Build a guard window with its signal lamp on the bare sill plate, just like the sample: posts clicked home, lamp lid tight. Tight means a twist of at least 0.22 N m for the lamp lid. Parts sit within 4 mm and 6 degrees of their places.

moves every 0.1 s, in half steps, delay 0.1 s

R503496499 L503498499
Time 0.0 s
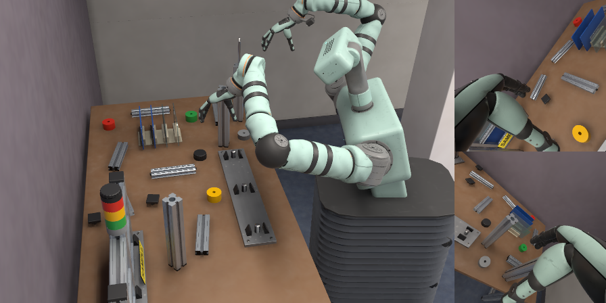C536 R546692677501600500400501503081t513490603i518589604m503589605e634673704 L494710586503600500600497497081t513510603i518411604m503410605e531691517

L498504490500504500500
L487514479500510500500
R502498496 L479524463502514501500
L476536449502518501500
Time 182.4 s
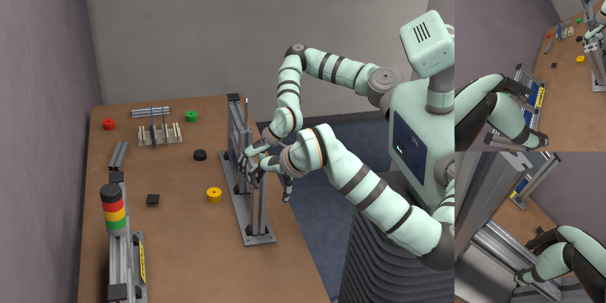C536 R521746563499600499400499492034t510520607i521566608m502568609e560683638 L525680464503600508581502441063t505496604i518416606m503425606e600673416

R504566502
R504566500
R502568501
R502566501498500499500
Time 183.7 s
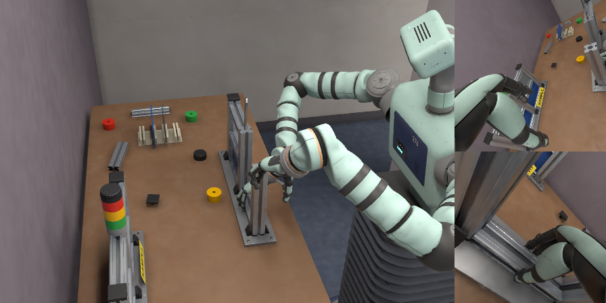C536 R521779563499600498400499492034t510520607i521566608m502568609e560706634 L525680463503600508581502441063t505496604i518416606m503425606e600673416

Rt494476497i501514499m500512500
Rt495477496i499515498m501514498
Rt497479496i498509498m501510497
R503498499t499493497i497507498m501500497
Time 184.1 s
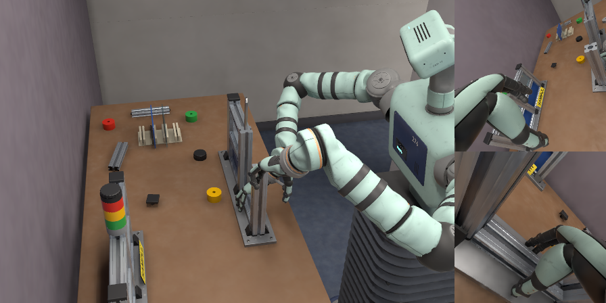C536 R521780563499600498400499492067t505500604i521579607m503581607e560707634 L525680464504600508581502441063t505496604i518416606m503425606e600673416

Rt500501499i498508497m501495498
R502496501t500505500
Rt500506501i499508498
Rt500504501
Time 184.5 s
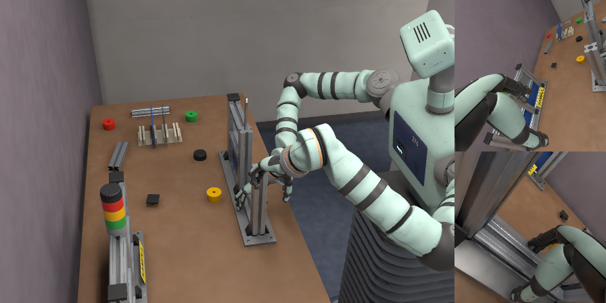C536 R521780563499600498400499492066t505502603i519583606m504576605e560707634 L525680464503600508581502441063t505496604i518416606m503425606e600673416

Rm500499500
Ri500502499
hold
R502494501
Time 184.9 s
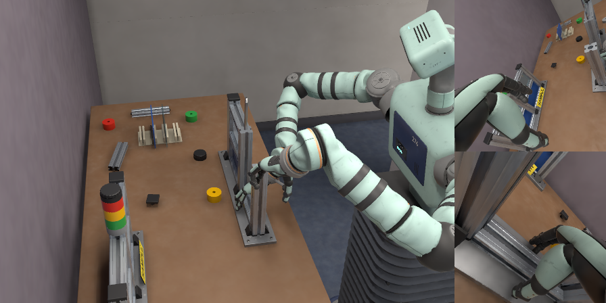C536 R521780563499600498400499492064t505504604i518585606m504575605e560707634 L525680464503600508581502441063t505496604i518416606m503425606e600673416

R504476502i500503499
R504456502
R498438499
R492422499i500502499e492450503
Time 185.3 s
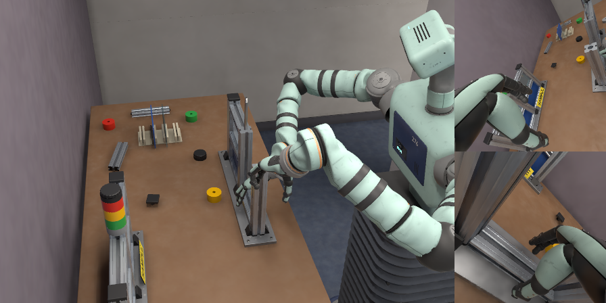C536 R521771563499600498400499492064t505504604i518586605m504575605e560702636 L525680464503600508581502441063t505496604i518416606m503425606e600673416

R481402498e491434505
R470386498
R464378502i500503499
R460374507
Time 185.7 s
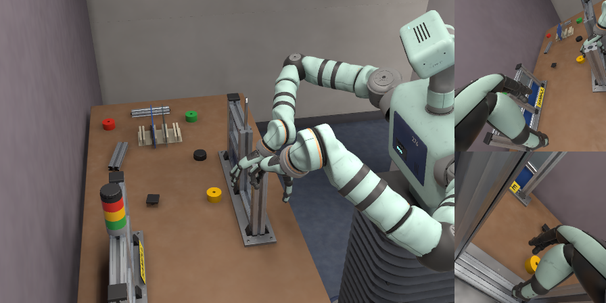C536 R514748563499600498400499492063t505504604i518584606m504575605e559687637 L525680463504600508581502441063t505496604i518416606m503425606e600673416

R456374512
R453376513
R454376517
R454380522
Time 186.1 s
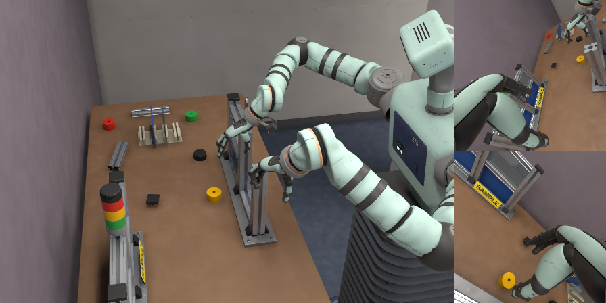C536 R504721566500600498400499492064t505504604i518586605m504575605e561674637 L525680464503600508581502441063t505496604i518416606m503425606e600673416

R459392524
R467406527
R471426527
R477446523
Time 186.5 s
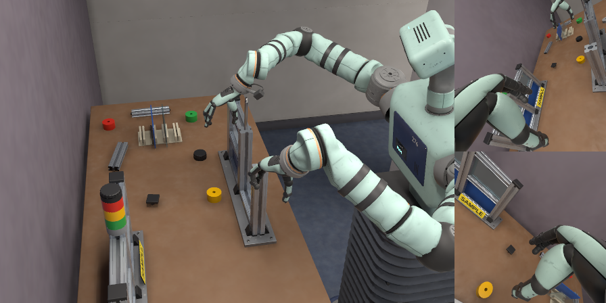C536 R495700571500600498400500492064t505504604i518586605m504575605e562667636 L525680464503600508581502441063t505496604i518416606m503425606e600673416

R490470513
hold
hold
hold
R502498501
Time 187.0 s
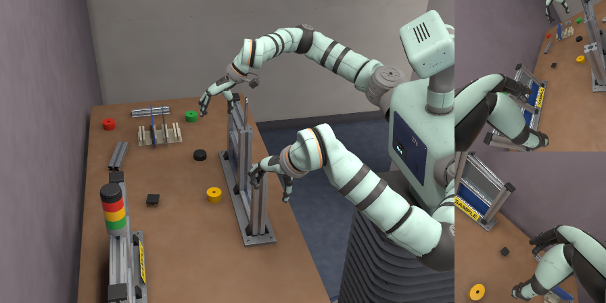C536 R494697573499600498400499492064t505504604i518586605m504575605e562666636 L525680464503600508581502441063t505496604i518416606m503425606e600673416

hold
B503495500
B509485500
B515475500
B520465500
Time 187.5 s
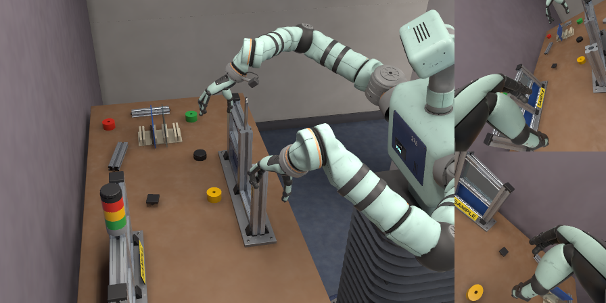C536 R492696575499600499400499492064t505504604i518586605m504575605e557666641 L523680466503600508581503441063t505496604i518416606m503425606e595673422

B524458500
B528452500
B531447500
B532446501
